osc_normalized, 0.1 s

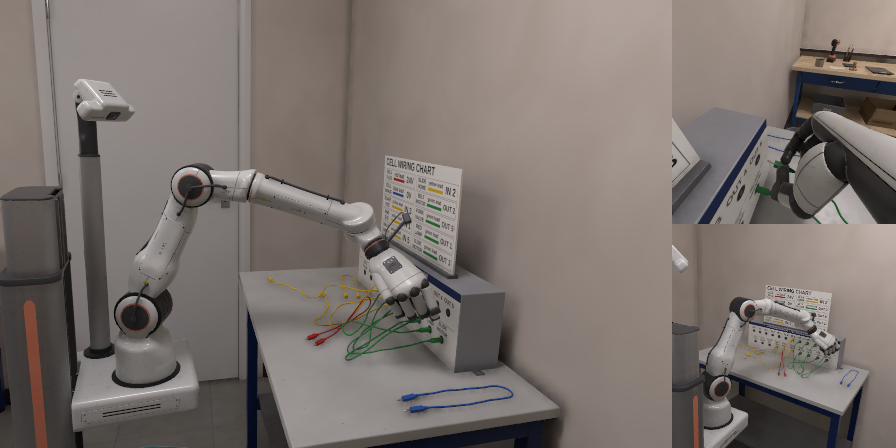R 702 -344 127, 51 -5 -86, -12 -99 -1, 0, tips 26 53 154, 27 78 157, 9 64 89, -14 62 79, -31 59 72. Base. Camera 66 -1282 573, 37 91 -20, 93 -37 4

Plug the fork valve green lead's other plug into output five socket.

[0.007, 0.000, 0.000, 0.005, 0.059, -0.001, 1.00, 0.000, 0.000, 0.000, 0.000, 0.000, 0.000, 0.000, 0.000, 0.000, 0.000, 0.000, 0.000, 0.000, 0.000, 0.000, 0.000, 0.000, 0.000]
